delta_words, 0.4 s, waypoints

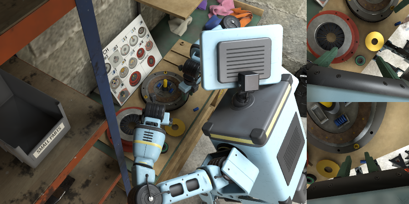R 174 1146 837, 0 100 0, 74 0 68, 38. L 12 1065 629, 4 94 34, 99 0 -11, 110. Base. Camera 1237, 0 82 57, 100 0 0

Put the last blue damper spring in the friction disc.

R right 47 down 28 near 36 cw 10 L right 0 B500500500
